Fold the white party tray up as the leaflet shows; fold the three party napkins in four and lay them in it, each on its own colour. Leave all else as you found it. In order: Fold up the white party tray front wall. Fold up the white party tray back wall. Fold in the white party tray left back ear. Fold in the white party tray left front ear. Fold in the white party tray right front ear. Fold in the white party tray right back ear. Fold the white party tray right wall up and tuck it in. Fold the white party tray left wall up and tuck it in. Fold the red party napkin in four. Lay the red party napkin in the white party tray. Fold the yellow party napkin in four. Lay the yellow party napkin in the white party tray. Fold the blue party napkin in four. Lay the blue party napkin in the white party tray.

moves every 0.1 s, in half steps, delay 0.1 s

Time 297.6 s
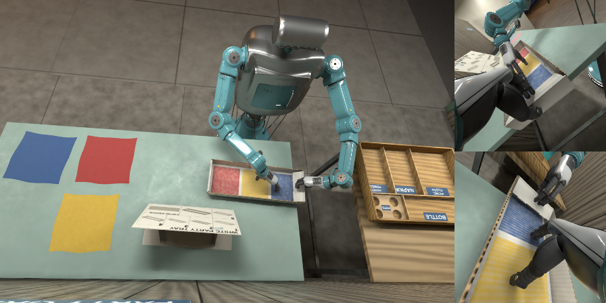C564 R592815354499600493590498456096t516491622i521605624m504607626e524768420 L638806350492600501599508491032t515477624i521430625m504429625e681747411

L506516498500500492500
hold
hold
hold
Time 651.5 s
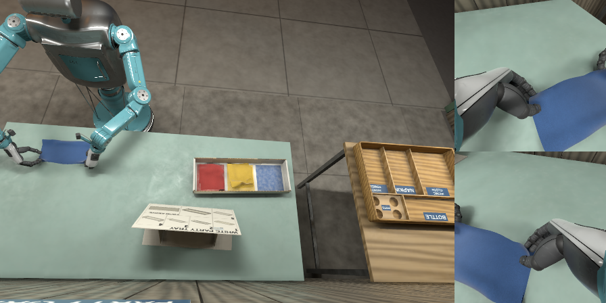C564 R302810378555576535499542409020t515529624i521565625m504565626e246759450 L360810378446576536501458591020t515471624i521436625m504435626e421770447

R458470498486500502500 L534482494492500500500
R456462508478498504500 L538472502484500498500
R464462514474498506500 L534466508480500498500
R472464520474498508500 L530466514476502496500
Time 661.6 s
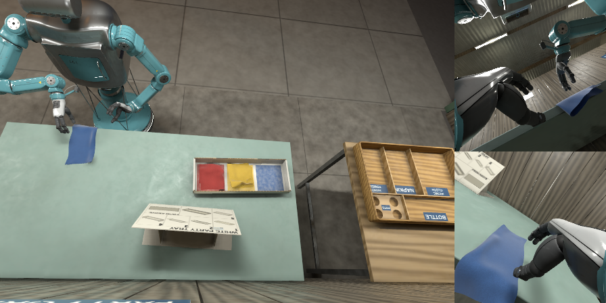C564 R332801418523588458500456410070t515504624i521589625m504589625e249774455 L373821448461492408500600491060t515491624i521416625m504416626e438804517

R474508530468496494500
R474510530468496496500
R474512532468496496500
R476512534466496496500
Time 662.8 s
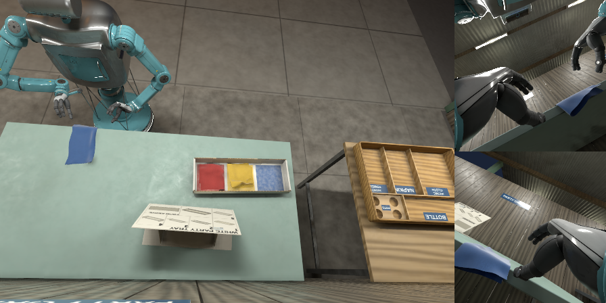C564 R322807437535536414500408461070t515504624i521589625m504589625e237787475 L373821448461492408500600491060t515491624i521416625m504416626e438804517

R500532528466498500500e522532522
R500536526466498500500e522538532
R500540524468498500500e524538536
R500544524468498500500e530538536
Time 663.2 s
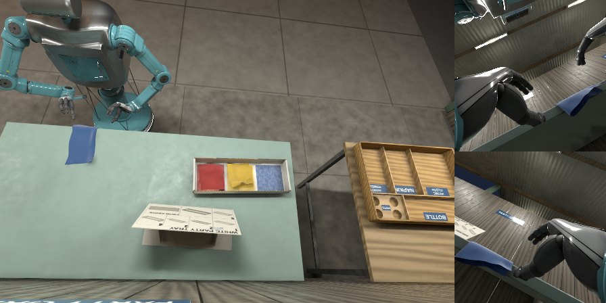C564 R322813443537514408500401485070t515504624i521589625m504589625e242794479 L373821448461492408500600491060t515491624i521416625m504416626e438804517

R502544524468498500500e534538534
R500538520474498500500e532532526
R500528512482498500500e524522520
R500514506490500500500
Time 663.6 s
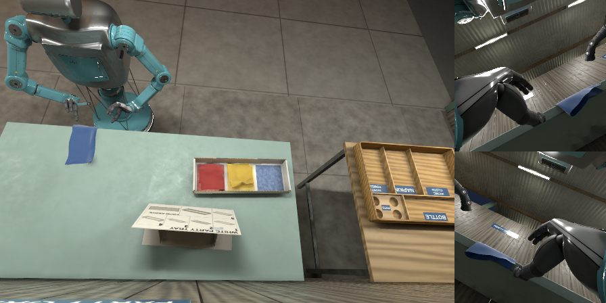C564 R322821447538494408500400506070t515504624i521589625m504589625e249801486 L373821448461492408500600491060t515491624i521416625m504416626e438805517

hold
hold
hold
R502500494500498500500t500505500i500495500m500495500 L488500498500498500500t500505500i500495500m500495500
R506498486500496500500t500511500i500493500m500496500e498500500 L476500494500494500500e484510490
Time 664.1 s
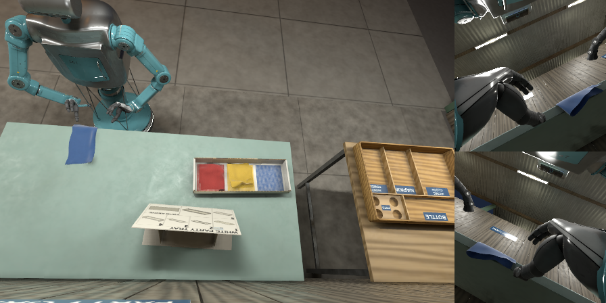C564 R322822448538492408500400509070t515504624i521589625m504589625e250803487 L373821448461492408500600491060t515491624i521416625m504416626e438804517

R512496478498492500500t500503500i500498500m500498500e498500500 L464502490498492500500e472516480
R514496474498490502500t500507500i500495500m500497500e502498494 L458502486498490502500
R514496472496490502500t500498500i500501500m500499500e504494484 L458502480498488502500
R514496470496490502500i500500499 L462504476498488500500
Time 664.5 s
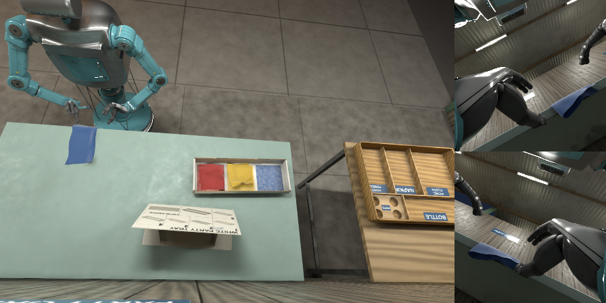C564 R324821444543491410500401510059t515511624i521584625m504586625e250802487 L366822446467490406499599490069t515495624i521411625m504411626e432808515

R514498470498492500500i500502500 L466504474498490500500
R514500470500492500500 L468504472498490500500
R512500472500494502500 L470504466498490502500
R512500470500494502500 L474504460500490502500
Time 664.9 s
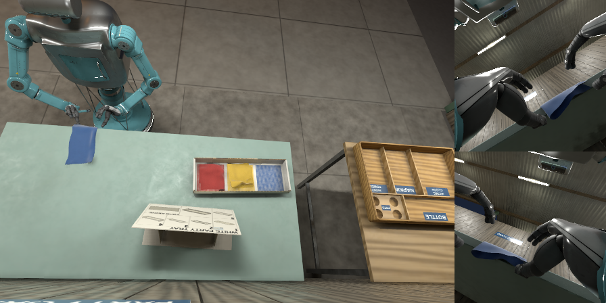C564 R328821438548490413500401512060t515509624i521585625m504585625e252802483 L359822441474488404500599488069t515495624i521411625m504411626e422811512

R510500470 L480502456
R508500470 L486500458502496500500
R504500476 L490498464
R502498482 L494498474
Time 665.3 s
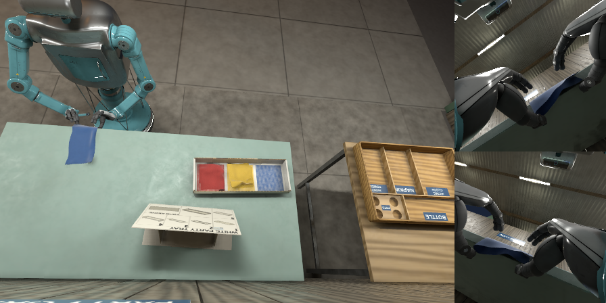C564 R330821432551490414501401512060t515509624i521585625m504585625e255801480 L355823432479488403499599488069t515495624i521411625m504411626e414813507

R500498490 L496498486500500500500
R500500496
L500500500
hold
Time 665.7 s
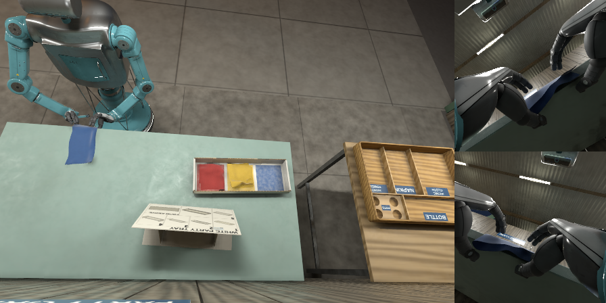C564 R330821429551490414501401512060t515509624i521585625m504585625e255801479 L354822428480488403500599488069t515495624i521411625m504411626e413813504

hold
R500496500 L500494500
R500494502 L500486500
R500490502 L500480502
R502488504 L500478506
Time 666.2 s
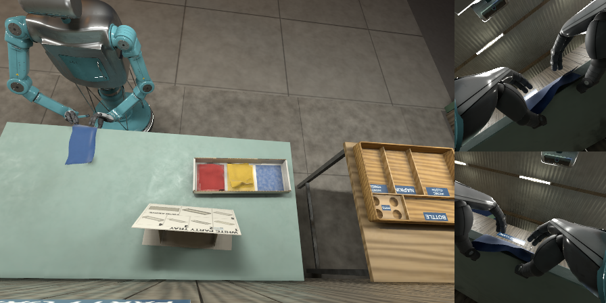C564 R330820429551490414501401512060t515509624i521585625m504585625e255800479 L354821428480488403500599488069t515495624i521411625m504411626e414813505

R502488506 L500480514
R500490510 L500484518
R498490510 L500484522
R498490510t500501500 L500482520
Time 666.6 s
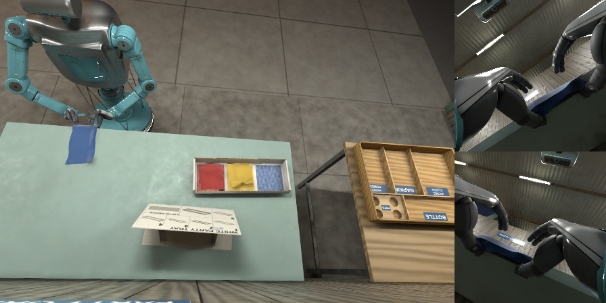C564 R330818431551490414501401512061t515509624i521585625m504585625e253800479 L354817431480488403500599488069t515495624i521411625m504411626e417812507

R500490508 L500486518
R500492504 L500490512
L500494506
hold
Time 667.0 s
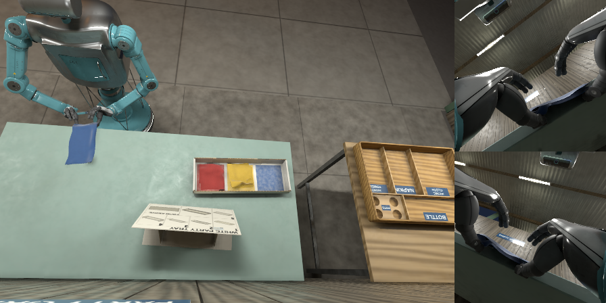C564 R330816432551490414501401512061t515509624i521585625m504585625e251799479 L354814434480488403500599488069t515495624i521411625m504411626e419812509

hold
hold
R500502500t500506500i500494500m500495500 L500502502t500493500i500506500m500506500
Rt500511500i500489500m500489500 L500504504498500500500t500488500i500512500m500511500
R500504502t500512500i500488500m500488500 L500508508t500487500i500513500m500512500
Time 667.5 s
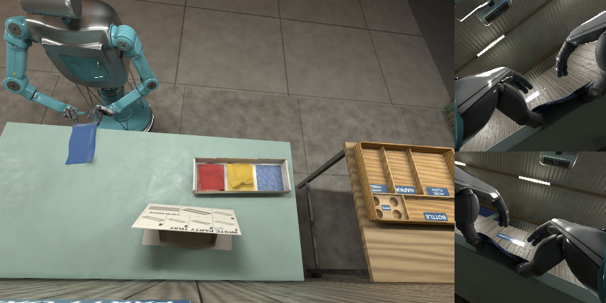C564 R330816432551490414501401512055t516512624i521582625m504582625e251799479 L354814435480488403500599488063t515492624i521414625m504414626e419812510

Rt500504500i500498500m500499500 L500508510498500500500t500489500i500512500m500512500
R502504502t501517497i500490498m500496499 L500510512496500500500t500497500i500502500m500502499
R502504502t499501500i500497500m500497500 L500510512t501484497i499510498m500506498
R500504502t500507499i500493499 L500506508t500499500i500502500m500503500
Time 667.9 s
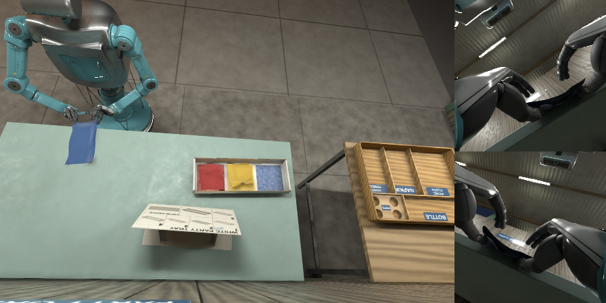C564 R330817433551490414501401512032t516526623i521571625m504574625e252799479 L354816437480485403500599485040t515481624i521426625m504425625e419812510

R500502502t501517495i499486497m500491498 L498506506498500500500t500497500i500503500m500502500
Rt500501500i500499500m500500501 Lt501486497i500510498m500506499
Rt499492502i500506502 L500500502t500501500i500499500m500501500
Ri501510502m500504501 Li500497501
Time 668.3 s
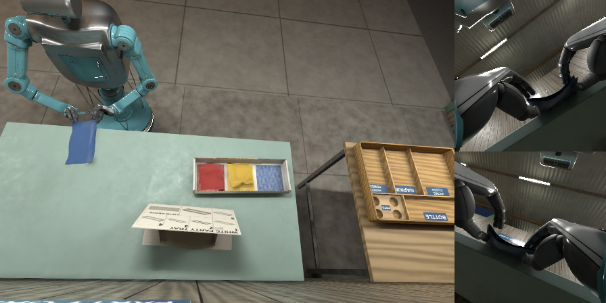C564 R330817433551490414501401512018t516533622i521564624m504569625e252800479 L354817438480484403500599484021t516469623i521435624m504431624e418812510

Rm500501500
hold
Lt500502501
Rt500503500 Li500501500
R500502500t500507500i500495500m500495500 L500502500t500496500i500506500m500504500
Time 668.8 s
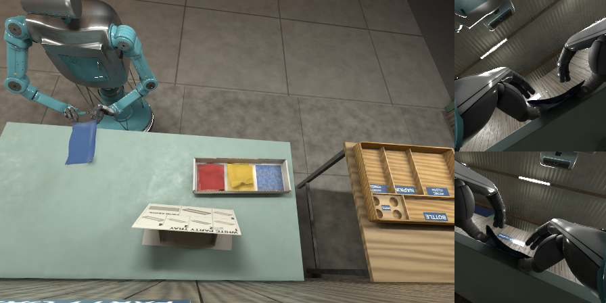C564 R330817433551490414501401512034t515522625i521571625m504571625e252800479 L354816438480484403500599484033t515477624i521429626m504429625e418812510

R500504498 L500504498502500500500t500494500
R500504498t500506500m500495500 L498506498i500506500m500504500
R500504498t500505500i500495500m500495500 L496506496502500500500t500496500i500506500m500504500
R500506500t500505500i500495500m500495500 L496506496504500500500t500496500i500506500m500504500
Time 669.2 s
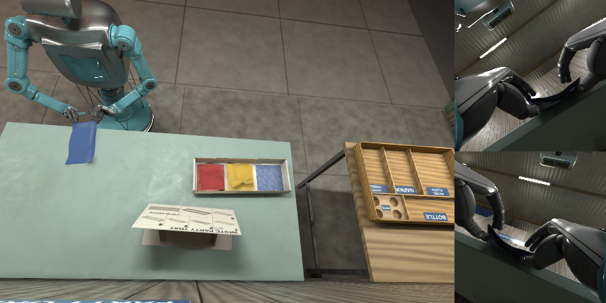C564 R330818433551490414501401512021t515530625i521566625m504566625e252800479 L353817438480485403500599485023t515472624i521436626m504433625e418812510

R500506500t500505500i500495500m500495500 L498506496t500496500i500506500m500504500
R500506500t500505500i500495500m500495500 L498506498502500500500t500496500i500506500m500504500
Rt500506500i500495500m500495500 L498504498502500500500t500496500i500506500m500504500
R500504500t500506500i500495500m500495500 L500502498t500495500i500506500m500505500
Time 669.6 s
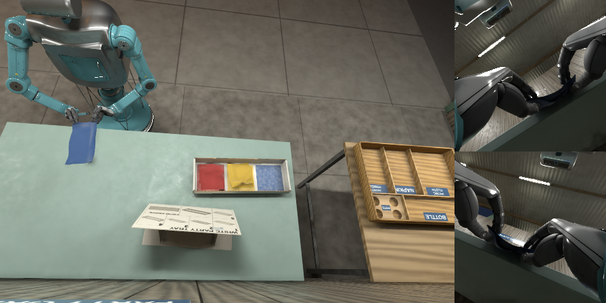C564 R330819432551490414501401512009t515536625i521560625m504560625e253800480 L353819437480487403500599487012t515468624i521443626m504438625e417813510

R500502500t500506500i500495500m500495500 Lt500495500i500507499m500505500
Rt500506500i500495500m500495500 Lt500495500i500507499m500505500
Rt500506500i500494500m500495500 Lt500495500i500506499m500505500
Rt500507499i500493499m500494499 Lt500495500m500505500
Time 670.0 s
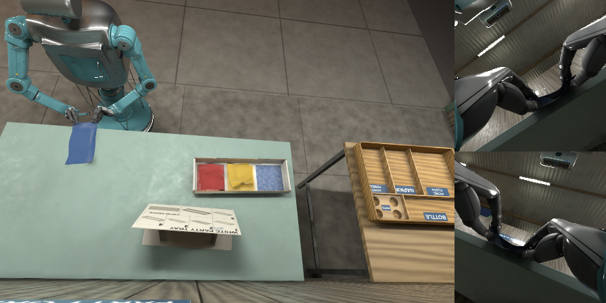C564 R330819433551490414501401512000t515540626i522555626m504555626e254801480 L353819437480488403500599488001t515463625i521449626m504444625e417813510

Rt500504499i499492499m500493499 Lt500493500m500505500
Rt500508498i499495498m500496498 Lt500497499i500502500m500505500
Rt501515496i499492497m500495497 Lm500505500
Rt502522493i499489496m500493496 Lt501491497i499505498m500501499
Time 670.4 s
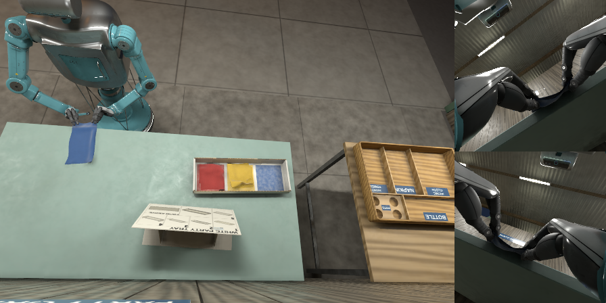C564 R330819433551490414501401512000t515538627i521552626m504554627e253801480 L353819437480488403500599488000t515463626i522450626m504450626e417813510

Rt502525492i499488495m501492496 Lt501485496i499509497m500501498
Lt502480493i498512495m500502497
hold
Ri497487495
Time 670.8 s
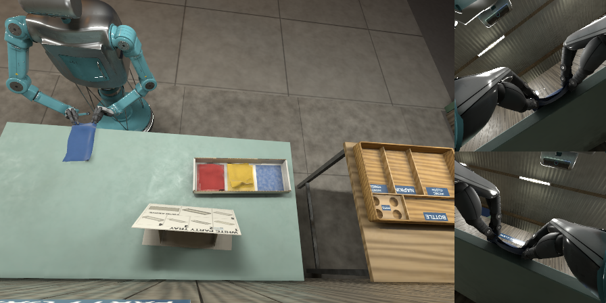C564 R330819433551490414501401512000t515540626i523553626m504553626e253801480 L353819437480488403500599488000t515461625i522450626m504450625e417813510

hold
hold
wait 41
R500498500 L500498500
R500488502506500500500 L500488500506498500500
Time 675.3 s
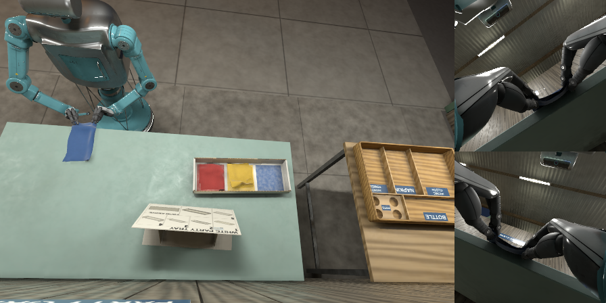C564 R330819433551490414501401512000t515540626i522554627m505553626e253801480 L353819437480488403500599488000t514461625i521450626m504450624e417813510

R500476504512498500500 L500476500512496500500
R498462506520496500500 L498464500520494500500e516496540
R498452506524494500500 L498454500524492500500
R500448502526500502500 L500450498528498502500
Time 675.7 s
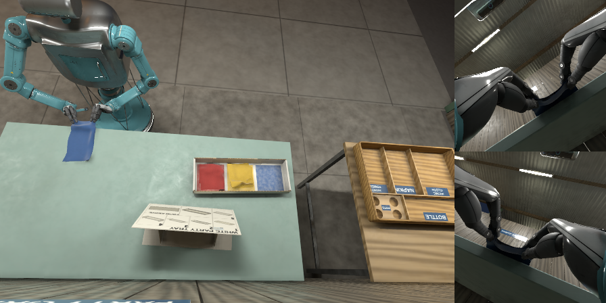C564 R330814433552499415501400501000t515540626i522554627m505553626e248798480 L353814437483498401500600498000t514461625i521450626m504450624e419812514

R500450494528504502500e464474498 L500450492528504502500
R500452486528508502500 L500452482526508504500
R500454480528508502500 L498454474526510504500
R500454474526508502500 L498454468528510504500
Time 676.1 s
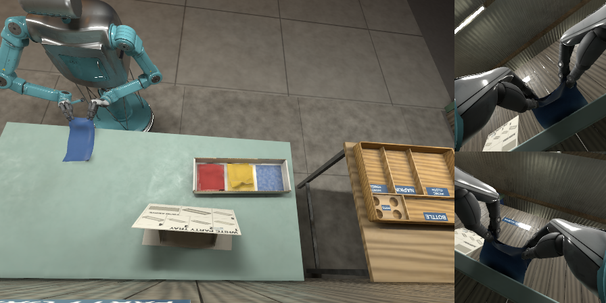C564 R330804432549518415502402481000t515541626i522554627m505553626e240792480 L352804434480518404498598519000t514461625i521450626m504450624e423810521

R498454468526508502500 L498454464528510504500
R498454466526508502500 L500456462528510504500
R500456466528508504500 L502454462526508502500
R500454466528508504500e500478472 L504452464526508504500
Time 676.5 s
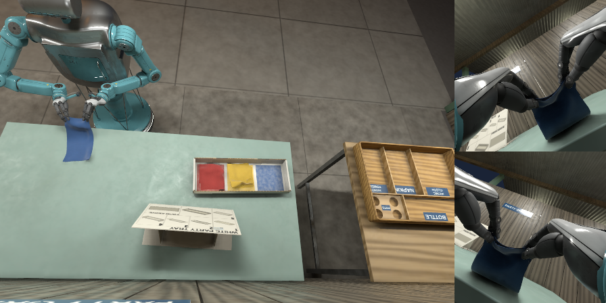C564 R329795425544535417501408462000t514541626i522554627m505553626e236789479 L352795427473537411498592539000t514461625i521449626m504450624e421811525

R502454468528506502500 L504452464526506504500
R500454464528504500500 L500454460528506502500
R498456458528504500500 L498458454530504500500
R498456454530504502500 L496460452530504500500
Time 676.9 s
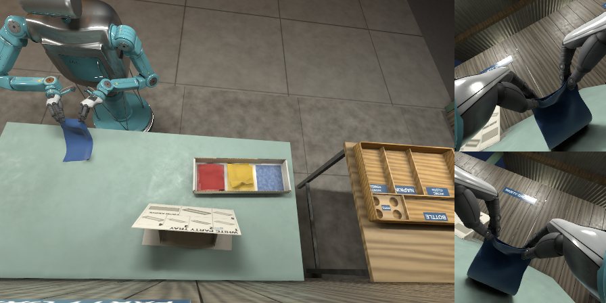C564 R329786418540552424501417444000t514541626i522554627m505553626e236784472 L352786419469552421498583555000t514460625i521449626m504450624e418812516

R500456452530502502500e506452452 L496458450530504500500t502482494
R500456454530502502500e508448452 L496456452530504502500
R500456460528502500500e510448456 L498454458530504502500
R500456470530504500500 L498454468530504502500e481460392
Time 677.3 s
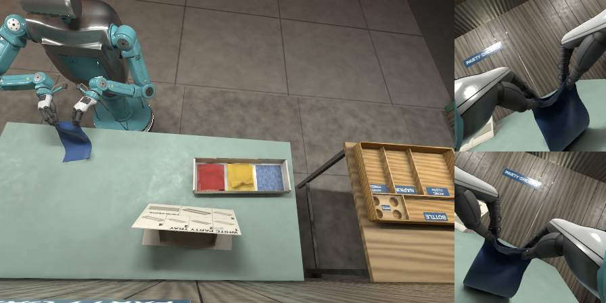C564 R329777408538567437500431427000t514541626i522553627m505553626e238775463 L351777409466568434500569572000t514460625i521449626m504449624e415810492

R498456478530504502500 L498452478530502500500e491448392
R498454490530502502500 L500452488530502500500e493440400
R500454500530500500500 L502452498530502500500e493436410
R500454508530500500500 L502452506530500500500e492434418
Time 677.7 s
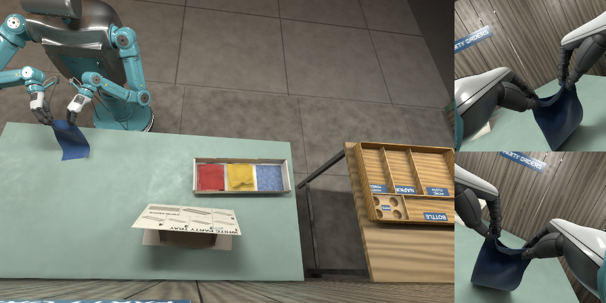C564 R329768405537579451499448415000t514541626i522553627m505553626e240764455 L351768406465580451501553585000t514460625i521449626m504449625e413800470

R498452510530500500500 L502452510530500500500e488430426
R498452514528500500500 L502450514530500500500e488426432
R500452518528500500500 L502448520530500500500e488422438
R502450526530500500500 L502448526530500500500e512406440
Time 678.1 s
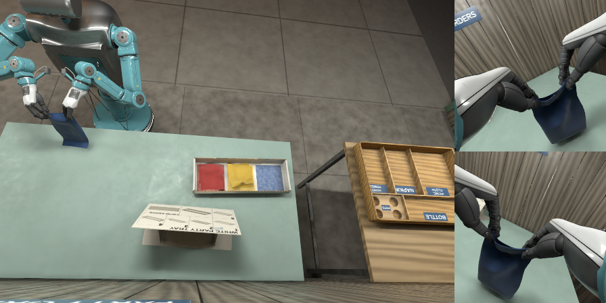C564 R329759408537588469499467406000t514541626i522553627m505553626e243755450 L352758409465588469501533594000t514460625i521449626m504449624e411786454

R502450530530500500500 L502450528528500498500e546384446
R502460528524500500500 L504460526524500498500e554390460
R500470522518500500500 L504470522518500500500e538418478
R498484514 L502486512512500500500e520458490
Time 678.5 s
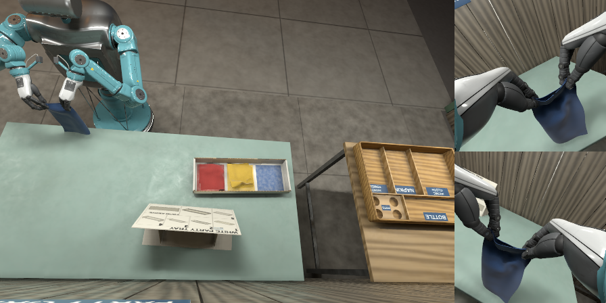C564 R329750415537592486499485401000t514541626i522553627m505553626e247746447 L352749415466593486501516599000t514460625i521449626m504449624e417764444

L500494504
hold
hold
hold
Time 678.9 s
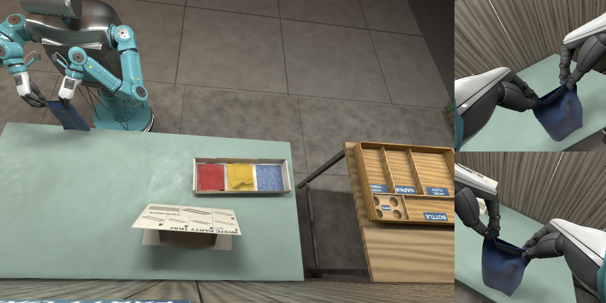C564 R329748416537592488499488401000t514541626i522553627m505553626e248744446 L352748416466593489501512599000t514460625i521449626m504449625e419758442

hold
hold
hold
hold
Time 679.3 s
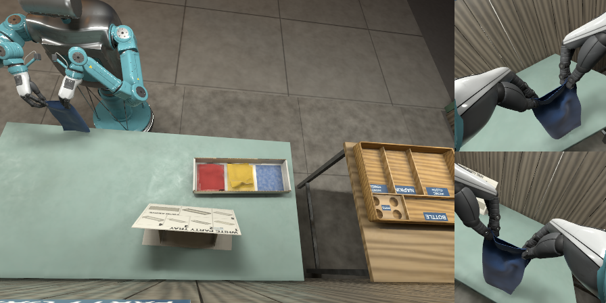C564 R329748416537592488499488401000t514541626i522553627m505553626e248744446 L352748416466593489501512599000t514460625i521449626m504449625e419759442

hold
hold
R500500500
hold
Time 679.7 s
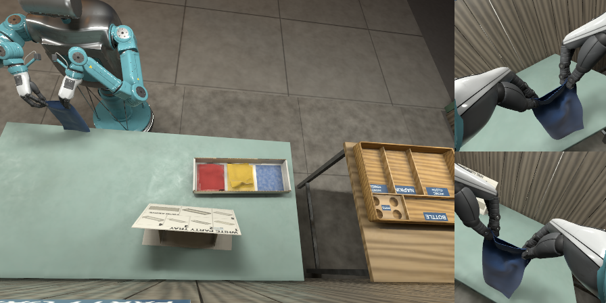C564 R329748416537592488499488401000t514541626i522553627m505553626e248744446 L352748416466593489501512599000t514460625i521449626m504449625e419759442

hold
hold
hold
hold
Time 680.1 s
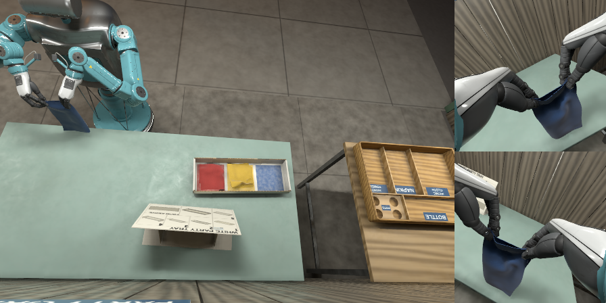C564 R329748416537592488499488401000t514541626i522553627m505553626e248744446 L352748416466593489501512599000t514460625i521449626m504449625e419759442

hold
hold
hold
hold
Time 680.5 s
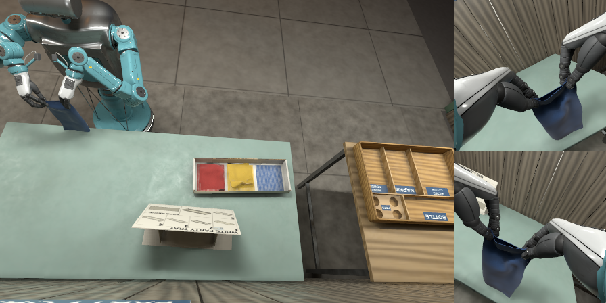C564 R329748416537592488499488401000t514541626i522553627m505553626e248744446 L352748416466593489501512599000t514460625i521449626m504449625e419759442

hold
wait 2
B500501500
B500504500
B501508500
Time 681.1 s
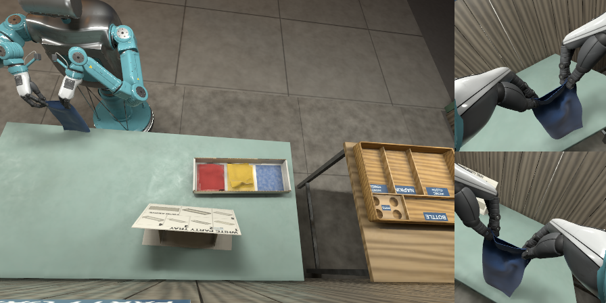C564 R329748416537592488499488401000t514541626i522553627m505553626e248744446 L352748416466593489501512599000t514460625i521449626m504449625e419759442

B501512500
B501517500
B501522500
R502500500 B502527500
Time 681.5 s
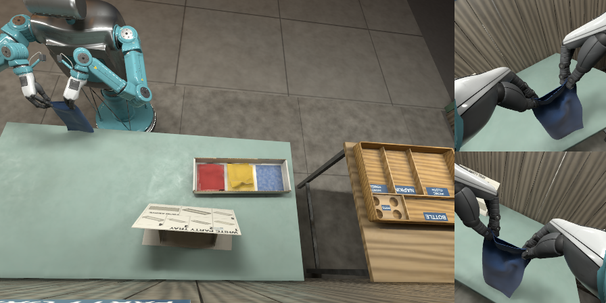C564 R335748416537592488499488401000t514541626i522553627m505553626e253744446 L358748416466593489501512599000t514460625i521449626m504449625e424759442

B503531500
B503535500
B503539500
B503543500
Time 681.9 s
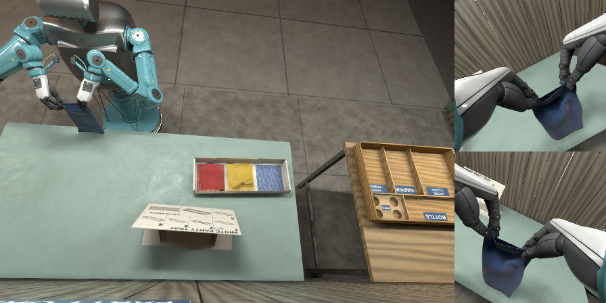C564 R349748414537592488499488401000t514541626i522553627m505553626e266744444 L372748414466593489501512599000t514460625i521449626m504449625e437759441

B503547500
B503550500
B504554500
B504557500
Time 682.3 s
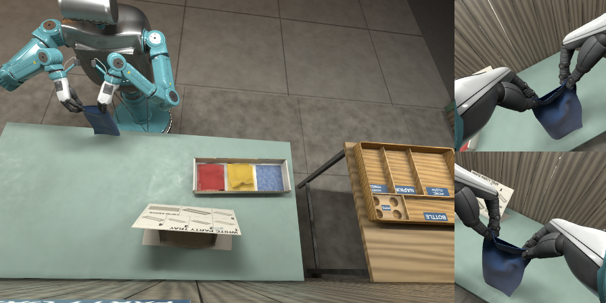C564 R370748413537592488499488401000t514541626i522553627m505553626e286744443 L393748413466593489501512599000t514460625i521449626m504449625e458759439

B504560500
B504562500
B505565500
B505567500
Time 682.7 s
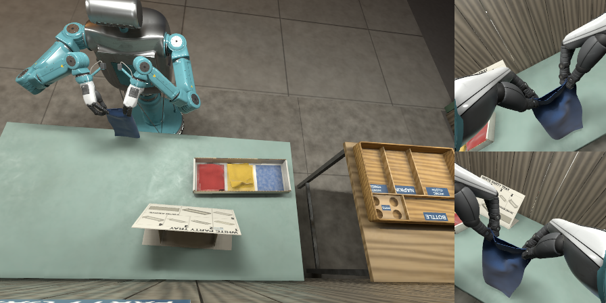C564 R397748411537592488499488401000t514541626i522553627m505553626e312744441 L420748411466593489501512599000t514460625i521449626m504449625e484759437

B505569500
B505571500
B505572500
B505573500
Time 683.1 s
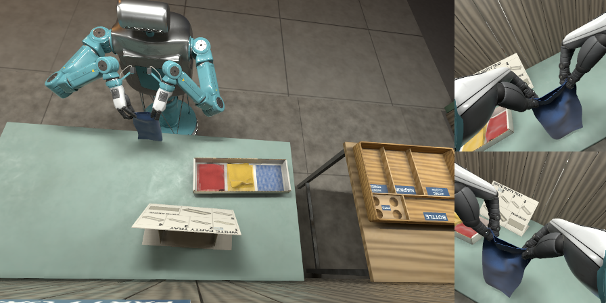C564 R428748408537592488499488401000t514541626i522553627m505553626e342744439 L451748409466593489501512599000t514460625i521449626m504449625e514759435

B505574500
B506575500
B506575500
B505574500
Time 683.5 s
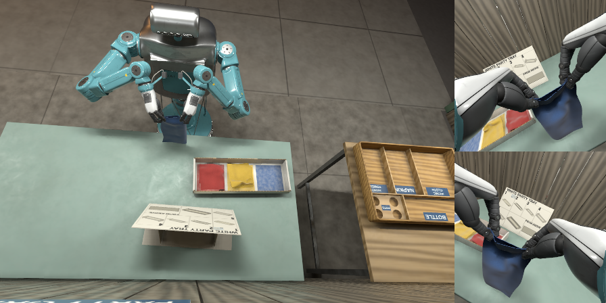C564 R460748406537592488499488401000t514541626i522553627m505553626e375744436 L483748406466593489501512599000t514460625i521449626m504449625e546759432

B505574500
B505574500
B505573500
B505571500
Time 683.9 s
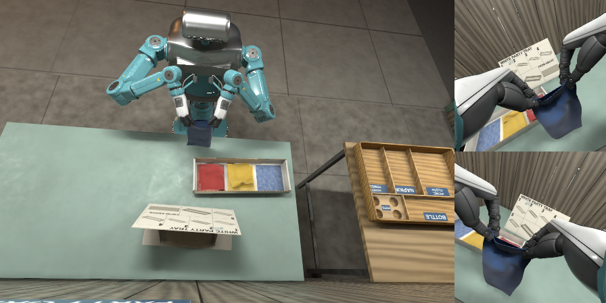C564 R493748403537592488499488401000t514541626i522553627m505553626e407744433 L516748403466593489501512599000t514460625i521449626m504449625e579759430

B505569500
B505568500
B505566500
B505564500
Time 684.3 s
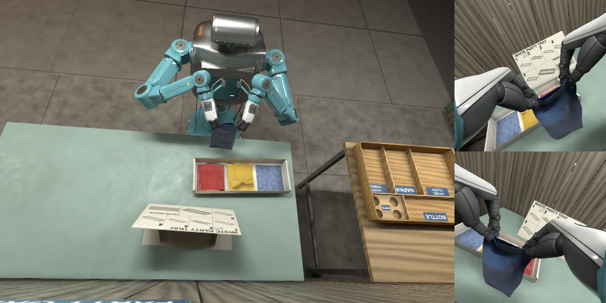C564 R523748401537592488499488401000t514541626i522553627m505553626e438744431 L546748401466593489501512599000t514460625i521449626m504449625e609759427

B504561500
B504558500
B504555500
B504551500
